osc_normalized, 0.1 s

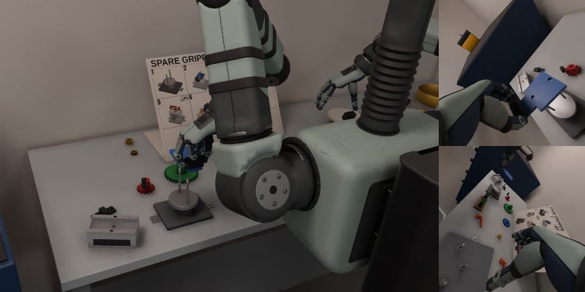R 431 -281 1019, 0 0 -100, 43 90 0, 81, tips 13 -10 103, 18 89 104, 3 90 105, -11 90 102. L 340 191 1007, 2 0 -100, -3 -100 0, 33, tips 13 -16 104, 19 -61 105, 5 -61 105, -8 -36 47. Base. Camera -393 536 1520, 76 -42 -51, -45 -89 6

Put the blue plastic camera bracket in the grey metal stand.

[0.000, 0.000, 0.000, 0.000, 0.000, 0.000, -1.00, 0.000, 0.000, 0.000, 0.000, 0.000, 0.000, 0.000, 0.000, 0.000, 0.000, 0.000, 0.000, 0.000, -0.002, -0.034, 0.001, -0.002, 0.012, 0.55, 0.000, 0.000, 0.000, 0.000, 0.000, 0.000, 0.000, 0.000, 0.000, 0.000, 0.000, 0.000, 0.000, 0.000, 0.000]
